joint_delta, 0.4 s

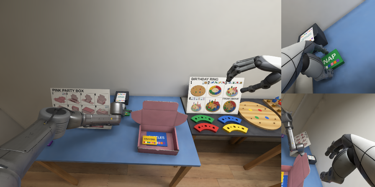R joints 91 116 -105 119 -8 36 93, 487 -353 1329, 27 39 -88, 50 72 47, 48, tips 13 19 134, 25 83 135, 7 83 135, -11 84 131. L joints 58 29 -96 64 26 -40 92, 746 138 821, 0 -1 -100, -100 -3 0, 19, tips 18 -45 133, 28 -118 132, 6 -44 70, -10 -41 64. Torso joints 884. Base. Head 0 41. Camera 140 -2 1590, 75 0 -66, 0 -100 0

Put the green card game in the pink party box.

R500500500500500500500501t500500500i500500500m500500500r500500500 L505532514536512533497532t494536500i490505502m501498509r500497507 B500500500
